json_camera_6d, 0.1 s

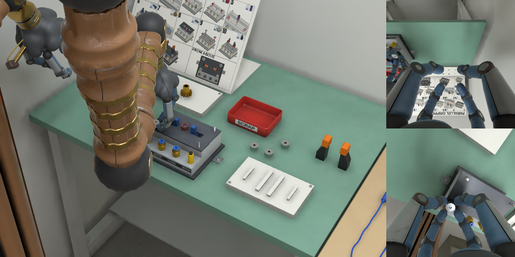R -101 -22 1569, 0 75 66, 64 51 -58, 30, tips 0 -25 179, 25 0 178, 0 25 179, -25 0 178. L -336 -182 1542, 26 41 87, -94 33 12, 50, tips 0 35 179, 35 0 179, 0 -35 179, -34 0 179. Base. Camera 1102, 0 -75 -66
{"right": {"position": [-0.101, -0.022, 1.569], "rotation": [0.772, -0.423, 0.473, 0.635, 0.510, -0.581], "gripper": 0.030, "thumb": [0.000, -0.025, 0.179], "index": [0.025, 0.000, 0.178], "middle": [0.000, 0.025, 0.179], "ring": [-0.025, 0.000, 0.178]}, "left": {"position": [-0.336, -0.182, 1.542], "rotation": [0.236, 0.850, -0.470, -0.937, 0.328, 0.122], "gripper": 0.050, "thumb": [0.000, 0.035, 0.179], "index": [0.035, 0.000, 0.179], "middle": [0.000, -0.035, 0.179], "ring": [-0.034, 0.000, 0.179]}, "base": [0.000, 0.000, 0.000]}

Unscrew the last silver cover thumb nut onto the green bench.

{"right": {"position": [-0.101, -0.021, 1.569], "rotation": [0.949, -0.212, 0.234, 0.316, 0.624, -0.715], "gripper": 0.030, "thumb": [0.000, -0.025, 0.179], "index": [0.025, 0.000, 0.178], "middle": [0.000, 0.025, 0.179], "ring": [-0.025, 0.000, 0.179]}, "left": {"position": [-0.336, -0.182, 1.542], "rotation": [0.236, 0.851, -0.469, -0.937, 0.327, 0.122], "gripper": 0.049, "thumb": [0.000, 0.034, 0.178], "index": [0.035, 0.000, 0.178], "middle": [0.000, -0.034, 0.178], "ring": [-0.034, 0.000, 0.178]}, "base": [0.000, 0.000, 0.000]}
